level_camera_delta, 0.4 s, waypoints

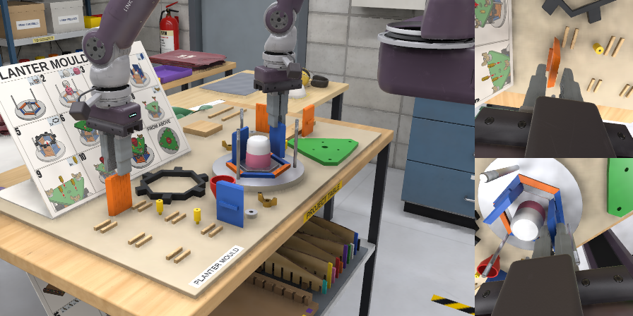R 89 339 1056, 0 100 0, 89 0 45, 9. L -223 362 850, -1 100 1, 84 1 -55, 23. Base. Camera 467, 0 38 93, 100 0 0

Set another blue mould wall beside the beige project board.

R507413507500499500491 L543468538500500499500 B500500500
